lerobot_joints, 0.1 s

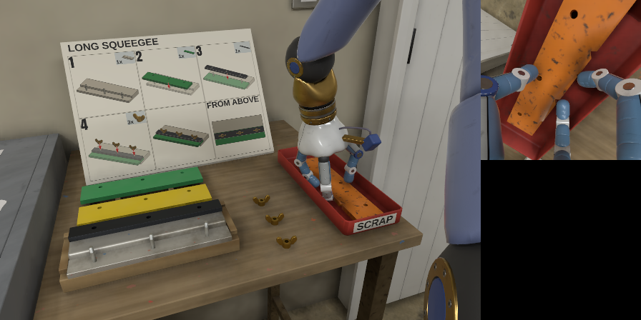R joints 51 38 27 106 -46 44 -67, 440 -290 21, -5 -25 -97, 28 93 -25, 49, tips 0 -39 146, 23 17 144, -25 18 145. Torso joints 530. Base. Camera 57 170 381, 74 -49 -46, -57 -82 -2
{"j1.pos": 51.0, "j2.pos": 38.1, "j3.pos": 26.9, "j4.pos": 106.4, "j5.pos": -46.4, "j6.pos": 43.9, "j7.pos": -67.4, "grip.pos": 35, "thumb_x.pos": 0.0, "thumb_y.pos": -38.6, "thumb_z.pos": 146.2, "index_x.pos": 23.3, "index_y.pos": 17.5, "index_z.pos": 144.0, "middle_x.pos": -24.5, "middle_y.pos": 17.6, "middle_z.pos": 144.8, "t1.pos": 530.0, "forward.pos": 0.0, "left.pos": 0.0, "turn_left.pos": 0.0}

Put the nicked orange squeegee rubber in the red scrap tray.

{"j1.pos": 50.9, "j2.pos": 38.1, "j3.pos": 26.9, "j4.pos": 106.4, "j5.pos": -46.4, "j6.pos": 43.9, "j7.pos": -67.3, "grip.pos": 55, "thumb_x.pos": 0.0, "thumb_y.pos": -43.8, "thumb_z.pos": 146.3, "index_x.pos": 43.8, "index_y.pos": 24.6, "index_z.pos": 146.5, "middle_x.pos": -43.5, "middle_y.pos": 24.4, "middle_z.pos": 146.7, "t1.pos": 529.9, "forward.pos": -0.1, "left.pos": 0.0, "turn_left.pos": 0.0}
